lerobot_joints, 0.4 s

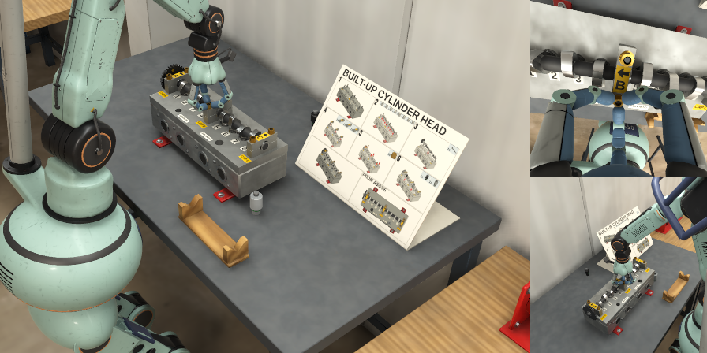R joints -13 6 120 -3 45 125, 366 85 994, 1 0 -100, -34 -94 0, 13, tips 0 -15 132, 12 7 132, -13 8 132. Torso joints 265. Base. Camera -476 -1208 1988, 49 61 -62, 79 -62 1
{"j1.pos": -13.1, "j2.pos": 6.2, "j3.pos": 120.4, "j4.pos": -2.9, "j5.pos": 44.9, "j6.pos": 125.0, "grip.pos": 9, "thumb_x.pos": 0.0, "thumb_y.pos": -14.9, "thumb_z.pos": 131.9, "index_x.pos": 12.4, "index_y.pos": 6.8, "index_z.pos": 131.9, "middle_x.pos": -12.9, "middle_y.pos": 7.8, "middle_z.pos": 132.3, "t1.pos": 264.7, "forward.pos": 0.0, "left.pos": 0.0, "turn_left.pos": 0.0}

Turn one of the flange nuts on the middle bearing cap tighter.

{"j1.pos": -13.1, "j2.pos": 6.2, "j3.pos": 120.4, "j4.pos": -2.9, "j5.pos": 44.9, "j6.pos": 123.5, "grip.pos": 13, "thumb_x.pos": 0.0, "thumb_y.pos": -17.6, "thumb_z.pos": 131.9, "index_x.pos": 15.5, "index_y.pos": 8.7, "index_z.pos": 132.0, "middle_x.pos": -14.8, "middle_y.pos": 8.5, "middle_z.pos": 132.3, "t1.pos": 264.7, "forward.pos": 0.0, "left.pos": 0.0, "turn_left.pos": 0.0}
